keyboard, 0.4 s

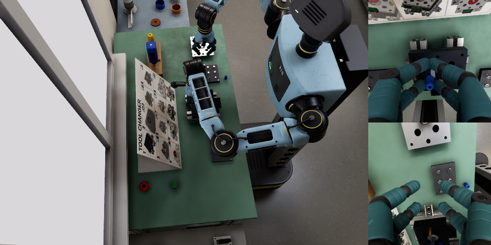R 66 1106 869, 0 100 0, 100 0 -8, 26, tips 19 -21 131, 19 21 131, -19 21 131, -19 -21 131. L 15 1121 619, 1 100 -1, 0 1 100, 0, tips 19 5 130, 19 -6 130, -19 -12 130, -19 13 130. Base. Camera 2106, -2 91 41, 100 2 0

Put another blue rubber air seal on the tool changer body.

L> a2 f31 w34
